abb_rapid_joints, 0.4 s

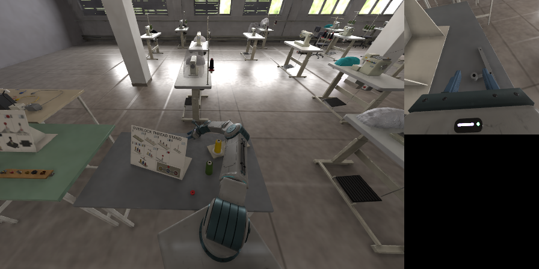R joints 47 86 47 60 6 38 83, 756 -141 81, 50 60 -63, 77 -64 0, 50. Torso joints 612. Base. Head -27 44. Camera -4 113 868, 64 -33 -70, -46 -89 0
MoveAbsJ [46.5,86.4,47.2,59.7,6.4,37.8,82.8], vmax, fine, tool0;
g_MoveTo 50.3;
Set_torso [612.3];
Set_base [0.0,0.0,0.0];
Set_head [-27.1,44.1];

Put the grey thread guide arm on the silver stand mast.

MoveAbsJ [45.4,88.4,47.0,57.0,6.4,38.4,82.2], vmax, fine, tool0;
Set_base [0.1,0.0,0.0];
Set_head [-27.0,44.1];
